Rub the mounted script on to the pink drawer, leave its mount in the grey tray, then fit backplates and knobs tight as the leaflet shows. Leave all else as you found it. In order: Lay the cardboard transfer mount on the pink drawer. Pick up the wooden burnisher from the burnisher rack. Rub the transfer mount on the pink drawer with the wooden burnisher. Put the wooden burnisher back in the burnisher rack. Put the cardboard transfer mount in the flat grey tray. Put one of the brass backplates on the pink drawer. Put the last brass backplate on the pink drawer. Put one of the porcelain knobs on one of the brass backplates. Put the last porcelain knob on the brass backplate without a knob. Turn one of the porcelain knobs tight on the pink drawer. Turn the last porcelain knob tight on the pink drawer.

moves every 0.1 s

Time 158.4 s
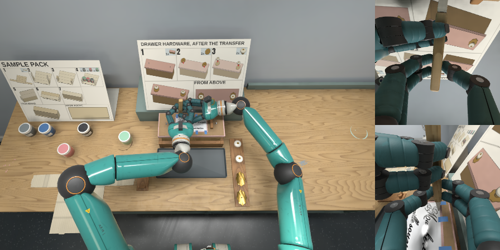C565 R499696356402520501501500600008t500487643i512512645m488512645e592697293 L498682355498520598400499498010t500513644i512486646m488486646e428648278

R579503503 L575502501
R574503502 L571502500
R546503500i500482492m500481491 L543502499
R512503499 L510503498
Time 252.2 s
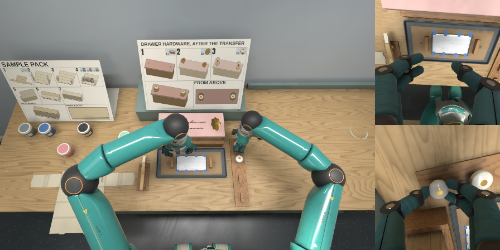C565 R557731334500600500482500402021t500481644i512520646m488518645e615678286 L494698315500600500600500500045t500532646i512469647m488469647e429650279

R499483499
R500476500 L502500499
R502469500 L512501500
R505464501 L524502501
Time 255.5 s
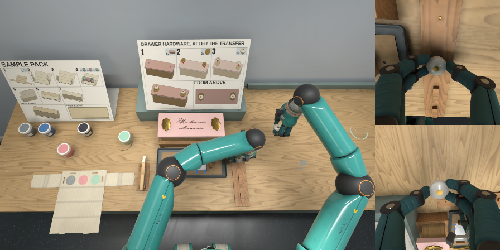C565 R592701340500600500498500400021t500481644i512521646m488518645e625666277 L558731317499600500600501499023t500521645i512481646m488480646e489668289

Lt500473487m500520492
Lt500473487i500519493m500521492
L499499500
L499496500
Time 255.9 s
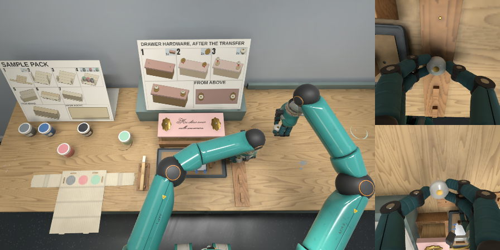C565 R592701340500600500498500400021t500481644i512521646m488518645e625666277 L558731317499600500600501499021t500520644i512482645m488481646e489668289

L499491500
L499483500
L500476499t500476489i500517493m500519492
L500467499t500482493i500513496m500515495
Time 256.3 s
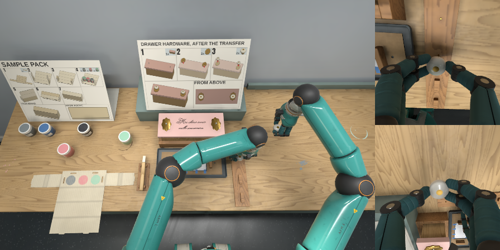C565 R592701340500600500498500400021t500481644i512521646m488518645e625666277 L558723317499600500600501499022t500520644i512482646m488480646e489665288

L498458500m500514495
L489452501
L478452503500499500500
L464462507500494500500e470476499
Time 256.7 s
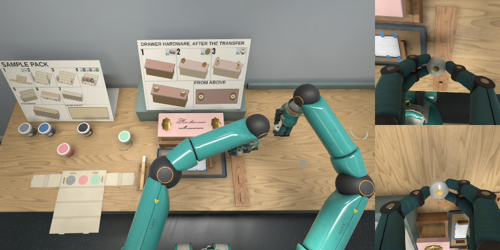C565 R592701340500600500498500400021t500481644i512521646m488518645e625666277 L551703318500600500600500500022t500520645i512481646m488480646e486655286

L456476509500487500500
L457486510500474500500
L463492509500463500500
L468494508499458500500t500480492i500514495m500516494
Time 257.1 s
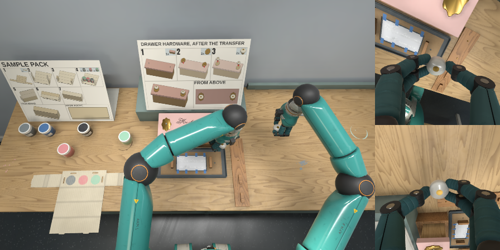C565 R592701340500600500498500400021t500481644i512521646m488518645e625666277 L534697322500600501591500542022t500520645i512481646m488480646e470649287

L471495508499457500500t500478491i500516494m500517494
L474495507500457501500t500476489i500518493m500519492
Rt500524489i500477491 L475495507500457501500e483491494
L475495506500458500500t500477490i500517493m500519493e483489493
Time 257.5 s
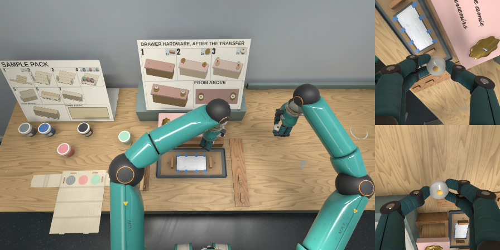C565 R592701340500600500498500400021t500481644i512521646m488518645e625666277 L523695325500600500554500584022t500520645i512481646m488480646e461646285

L476495505500458500500
L477495505500458500500
R498500500 L477497506500457500500
R489498501500499500500 L477498507500457500500
